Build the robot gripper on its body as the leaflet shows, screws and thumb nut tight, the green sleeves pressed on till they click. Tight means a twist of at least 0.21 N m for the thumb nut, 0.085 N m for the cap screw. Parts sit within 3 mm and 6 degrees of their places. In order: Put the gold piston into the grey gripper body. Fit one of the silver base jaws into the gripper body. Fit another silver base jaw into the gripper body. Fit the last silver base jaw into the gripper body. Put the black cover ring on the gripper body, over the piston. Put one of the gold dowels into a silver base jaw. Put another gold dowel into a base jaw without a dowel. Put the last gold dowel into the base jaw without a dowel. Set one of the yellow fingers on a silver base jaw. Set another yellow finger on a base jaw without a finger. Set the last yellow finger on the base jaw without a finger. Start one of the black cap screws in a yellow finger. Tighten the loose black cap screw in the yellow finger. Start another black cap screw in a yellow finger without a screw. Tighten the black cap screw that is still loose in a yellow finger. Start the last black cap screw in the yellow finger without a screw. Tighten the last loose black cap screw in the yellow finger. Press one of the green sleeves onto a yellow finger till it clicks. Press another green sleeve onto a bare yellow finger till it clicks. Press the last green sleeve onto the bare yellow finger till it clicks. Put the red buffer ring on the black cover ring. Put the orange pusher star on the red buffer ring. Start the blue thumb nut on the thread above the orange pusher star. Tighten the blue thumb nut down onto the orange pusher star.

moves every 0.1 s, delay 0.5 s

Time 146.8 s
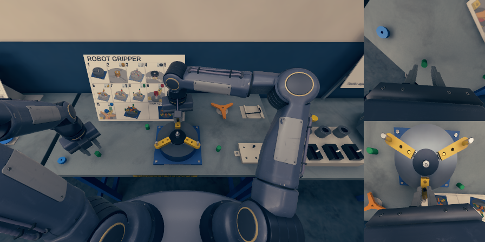C555 R495639349500600500403500476013e569574326 L411650319500600500570500571035e428533269 E500554

R501499499500500500487
hold
hold
hold
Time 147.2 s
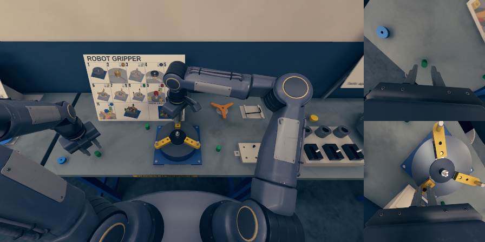C555 R495639349500600500440500420013e570579328 L410650319500600500570500571035e428533269 E500554

hold
hold
hold
hold
R500499499500523500500
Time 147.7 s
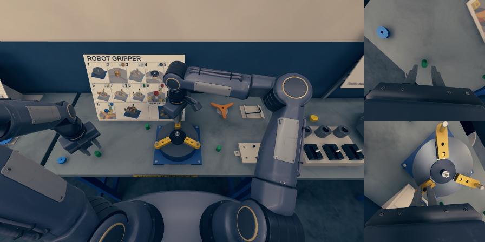C555 R495639349500600500442500418010e570579328 L410650319500600500570500571035e428533269 E500554

R500499499500546500500
R501499499501555500500e498487494
R501499499501557500500
R501499499500556500500
R501500499500556500500e496488494
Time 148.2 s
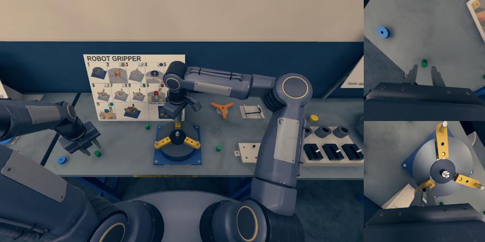C555 R495639349500600500439500420009e570579328 L411650319500600500570500571035e428533269 E500554

R501500499500557500500
R501500499500557500500
R501500499500555500500e494487493
R501499499500557499500
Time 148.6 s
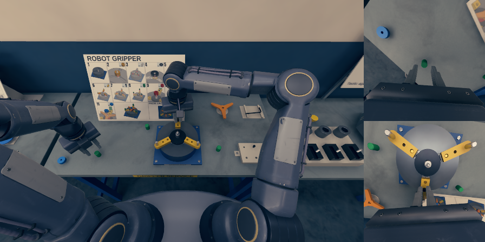C555 R495639349500600500401500489009e569573326 L411650319500600500570500571035e428533269 E500554

R501499499500557499500
R501500499500556500500e494488493
R501500499501557500500
R501500499500556500500
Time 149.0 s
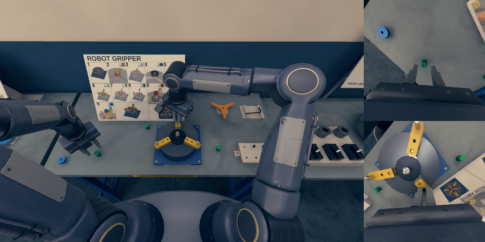C555 R495639349500600500424500565009e567567323 L411650319500600500570500571035e428533269 E500554

R501500499500557500500e492489492
R501499499500556500500
R501499499500556500500
R501500499500555500500
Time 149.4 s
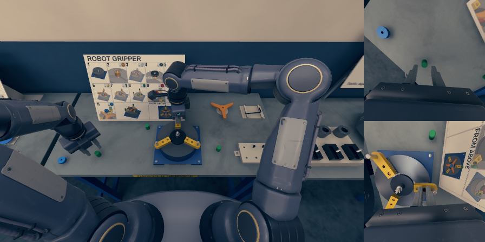C555 R495639349500600500497500600009e565562319 L411650319500600500570500571035e428533269 E500554

R501500499500555500500e491491492
R501500499500556500500
R501500499500556500500
R501500499500557500500
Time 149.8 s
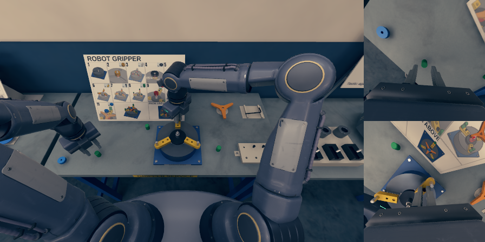C555 R495639349500600500573500569009e561556315 L411650319500600500570500571035e428533269 E500554

R501500499500557500500e490493492
R501500499500556500500
R501500499500557500500
R501500499500556500500
